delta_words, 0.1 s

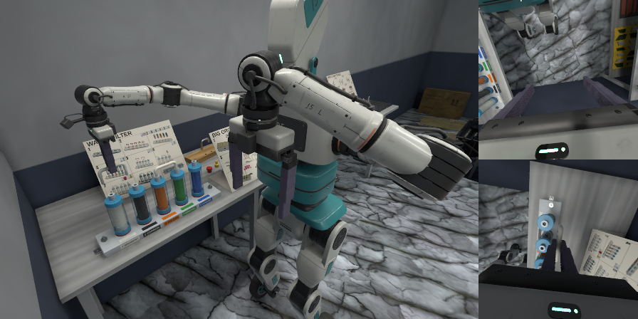R -465 445 771, 0 100 1, -67 0 74, 11. L 34 331 440, 0 100 0, 66 0 -75, 128. Base. Camera 1516, -1 48 88, 100 2 0

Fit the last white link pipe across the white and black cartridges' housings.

R right 2 up 2 away 2 tipaway 0 close 3 L right 2 up 1 away 2 tipaway 0 B498500500
